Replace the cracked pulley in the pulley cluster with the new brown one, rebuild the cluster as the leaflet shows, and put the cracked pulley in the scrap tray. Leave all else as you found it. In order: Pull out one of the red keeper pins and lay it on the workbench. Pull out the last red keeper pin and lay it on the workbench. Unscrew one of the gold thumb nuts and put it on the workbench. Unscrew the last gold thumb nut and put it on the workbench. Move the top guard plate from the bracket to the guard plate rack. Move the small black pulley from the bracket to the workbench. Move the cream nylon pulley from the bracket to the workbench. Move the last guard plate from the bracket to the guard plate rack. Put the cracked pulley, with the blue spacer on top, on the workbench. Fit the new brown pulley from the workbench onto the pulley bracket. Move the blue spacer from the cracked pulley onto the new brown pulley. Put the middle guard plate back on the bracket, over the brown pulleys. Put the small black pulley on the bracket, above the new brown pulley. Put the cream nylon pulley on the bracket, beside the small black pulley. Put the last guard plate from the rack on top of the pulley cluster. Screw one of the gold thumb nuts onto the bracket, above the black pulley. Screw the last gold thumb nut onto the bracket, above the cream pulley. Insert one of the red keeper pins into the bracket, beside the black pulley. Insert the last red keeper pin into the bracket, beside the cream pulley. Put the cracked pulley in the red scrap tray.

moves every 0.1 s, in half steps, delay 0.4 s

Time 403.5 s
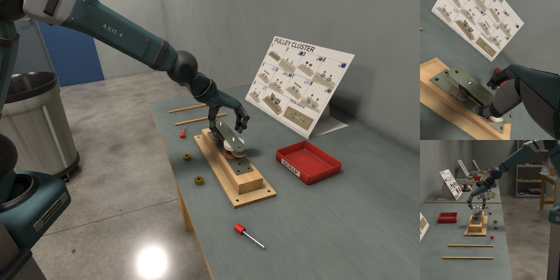C531 R505595425500600502595500532055t515513624i521581625m504583625e408497386

Rt500504500i500495500
Ri500495500m500495500
Rt500504500i500495500m500495500
Rt500504500i500495500m500495500
Ri500495500m500495500
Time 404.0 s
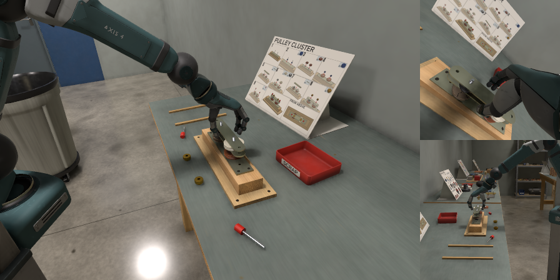C531 R505596425500600502595500532049t515515624i521578625m504580625e408498386

Rt500504500i500495500m500495500
Rt500504500i500494500m500495500
Rt500504500i500499500m500495500
Ri500496499m500499499
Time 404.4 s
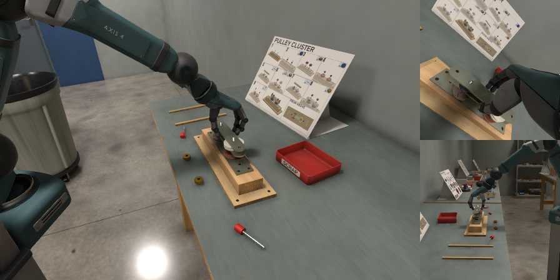C531 R505596425500600502595500532037t515520624i521572626m504573625e408498386

Rt501511497i500491497m500497498
Rt501519495i499486496m500494497
Rt502521494i499485496m500493498
Rm500493498
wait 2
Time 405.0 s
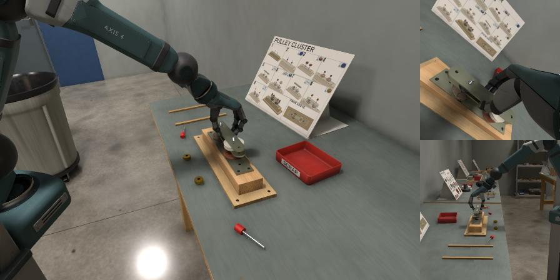C531 R506596425500600502595500532029t515524624i521568625m504568625e408498386

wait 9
R502496499
R502494499
R502492499
R499492498
R499490498
R499490498
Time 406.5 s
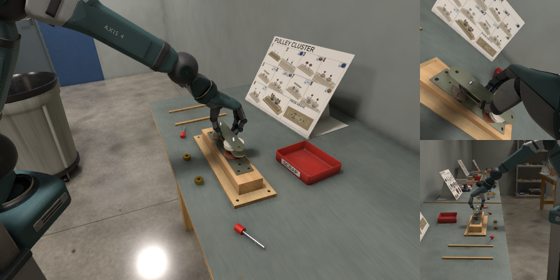C531 R506595425500600502595500532029t515524624i521567626m504568625e408498386

R500488500
R500488500
R499486498
R499486498
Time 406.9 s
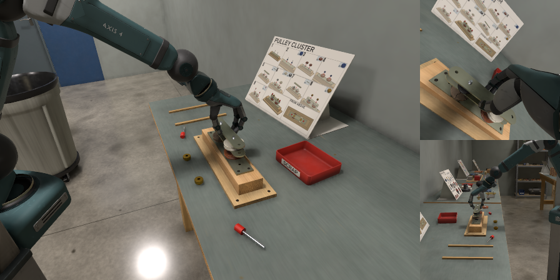C531 R506594425500600502595500532029t516524624i521567626m504568625e408497386

R499486498t500520495
R500486500
R501486502
R501486502
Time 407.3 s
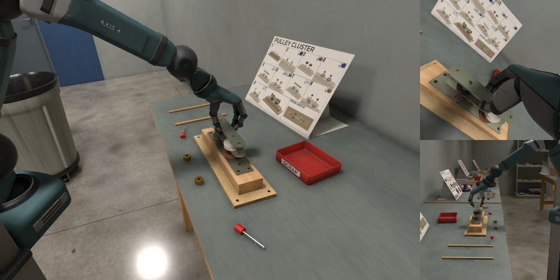C531 R506591425500600502595499532029t516524624i521567626m504568625e407497385

R500488500
hold
hold
Rt503521494
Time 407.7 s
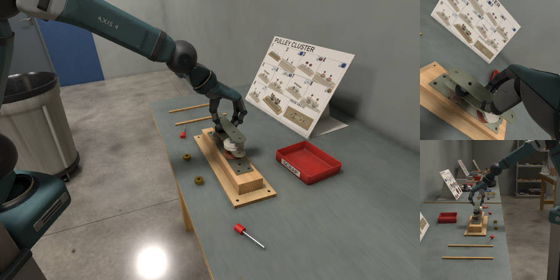C531 R506588425500600502595500532029t514524624i521567626m504568625e405496385

hold
R497498506
R492496523500496500500
R489494538500492500500
R488490545498490501500
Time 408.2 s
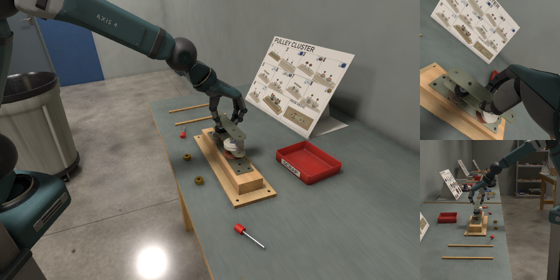C531 R506587425500600502595500532029t514524624i521567626m504568625e405496385

R489488550500490500500
R485490556500488500500
R483496564500488500500
R484500566500486500500
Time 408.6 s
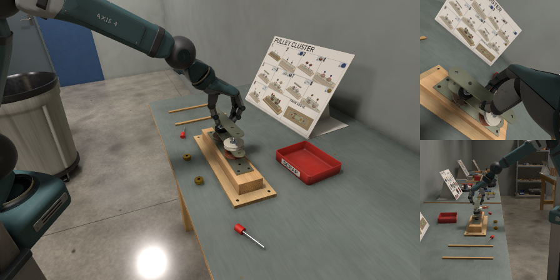C531 R504587429500600502594500534029t515524624i521567626m504568625e405496386

R485502568500486500500
R485504572500486500500
R485502577500486500500
R481504577500486500500
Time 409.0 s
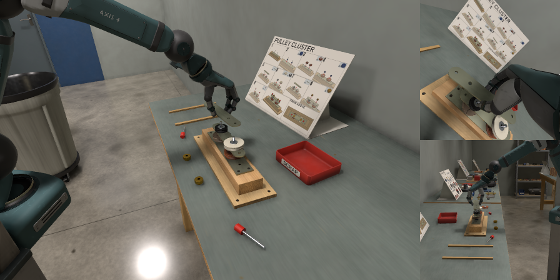C531 R501585440499600501591500542029t515524624i521567626m504568625e405496389

R479504578500484500500
R478506581499484498500
R482506583500484500500
R483506585500486500500
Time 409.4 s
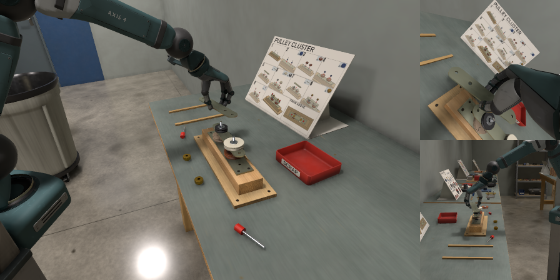C531 R499586454499600501586500551029t515524624i521567626m504568625e407499394

R484508587502486499500
R485518584502486499500
R485526579502488499500
R483532576502490499500
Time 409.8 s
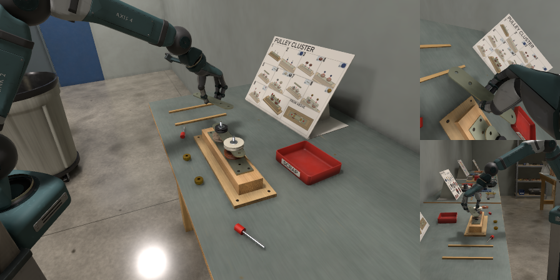C531 R495587470499600500580501560029t515524624i521567626m504568625e409502401

R482534574502490499500
R483534573500490500500
R485532572500490500500
R487530571500490500500
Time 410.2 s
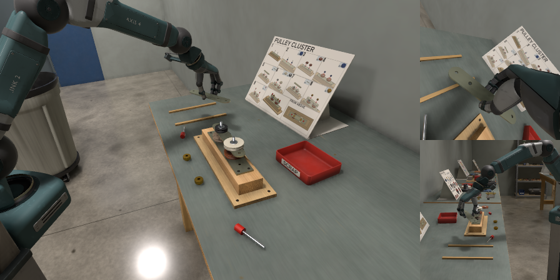C531 R492590487500600500574500568029t515524624i521567626m504568625e412507409

R486526570502492499500
R488526566502492499500
R492530559502494499500
R495536553502494499500
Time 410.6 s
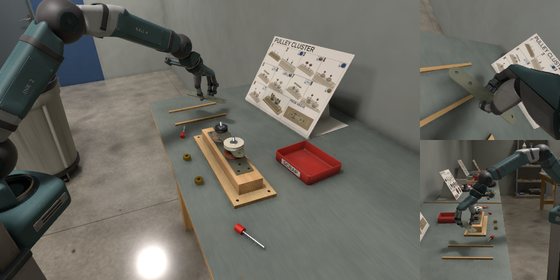C531 R488598504500600500568501573029t515524624i521567626m504568625e415517420

R495540541
R496546523500498500500
R499550507
R501548502
